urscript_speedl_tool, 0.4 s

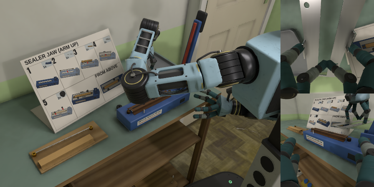R 259 665 803, -98 2 19, 19 -1 98, 112, tips 19 -66 131, 19 66 131, -19 66 131, -19 -66 131. L 26 637 1016, -12 97 23, -89 0 -46, 80, tips 18 46 131, 19 -50 132, -19 -5 131, -19 4 131. Base. Camera 757, 2 62 79, 100 -4 0

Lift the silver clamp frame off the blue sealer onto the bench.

speedl(in_tool([0.000, 0.000, 0.000, 0.00, 0.00, 0.00]), a=5) # right
rq_move(0) # right
set_thumb([0.000, 0.000, 0.000]) # right
set_index([0.000, 0.000, 0.000]) # right
set_middle([0.000, 0.000, 0.000]) # right
set_ring([0.000, 0.000, 0.000]) # right
speedl(in_tool([-0.063, -0.017, 0.036, -0.11, -0.01, -0.40]), a=5) # left
rq_move(107) # left
set_thumb([0.000, 0.000, 0.000]) # left
set_index([0.000, 0.000, 0.000]) # left
set_middle([0.000, 0.000, 0.000]) # left
set_ring([0.000, 0.000, 0.000]) # left
set_base([0.000, 0.000, 0.000])
